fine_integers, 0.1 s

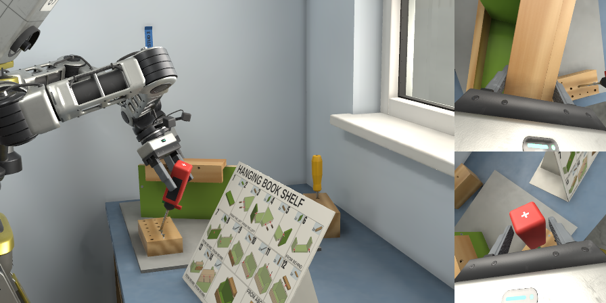R 446 -81 189, 37 -43 -82, -78 -62 -3, 72. L 526 126 159, 35 -24 -91, -58 -82 -1, 76. Base. Camera -93 -1554 613, 41 89 -22, 91 -42 -3
44584,-8115,18940,25118,-12251,7948,7250,52602,12576,15907,28136,-8961,6223,7559,0,0,0

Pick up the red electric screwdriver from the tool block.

43760,-7154,21040,25117,-12244,7959,7250,52607,12581,15898,28149,-8971,6237,3560,0,0,-3
